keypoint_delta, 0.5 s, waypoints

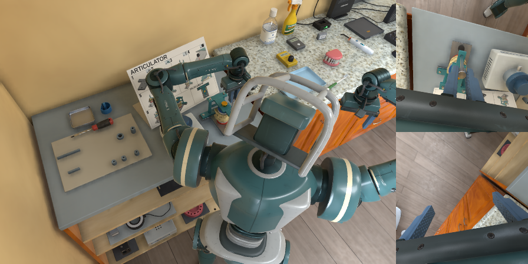R 556 831 673, 0 100 0, -97 0 25, 110. L 153 891 845, 0 100 0, -88 0 -47, 15. Base. Camera 1119, 0 80 60, 100 -1 0

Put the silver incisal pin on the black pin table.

R500500500 L500533502514500505488500491 B500500500
